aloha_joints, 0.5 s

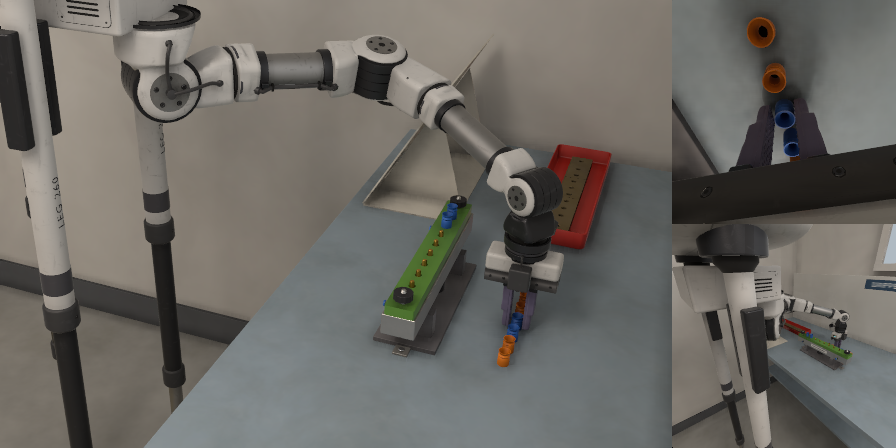R joints -44 90 106 81 88 74 55, 825 53 19, 1 1 -100, 100 -2 1, 21. Torso joints 686. Base. Camera 921 -1127 797, -29 83 -47, 94 34 3
[-0.773, 1.578, 1.853, 1.411, 1.531, 1.286, 0.961, 0.19, 0.686, 0.000, 0.000, 0.000]

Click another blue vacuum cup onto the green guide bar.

[-0.786, 1.618, 1.824, 1.436, 1.501, 1.320, 0.957, 0.00, 0.686, 0.000, 0.000, 0.000]
